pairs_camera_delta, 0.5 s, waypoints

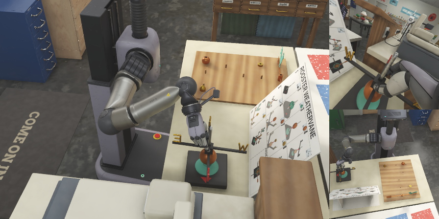R 140 117 1156, 42 75 50, -15 61 -78, 12, tips 14 22 104, 13 55 106, 6 38 53, -8 36 47. Base. Camera 1799, -1 -74 -67

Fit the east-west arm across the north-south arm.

position x=+0 y=-1 z=+0 rotation rx=-0.2 ry=-0.1 rz=-0.1 grip=+5 thumb thumb_x=+0 thumb_y=-4 thumb_z=+0 index index_x=+0 index_y=+4 index_z=+0 middle middle_x=+0 middle_y=+0 middle_z=+0 ring ring_x=+0 ring_y=-1 ring_z=+0 | base forward=+0 left=+0 turn_left=+0.0
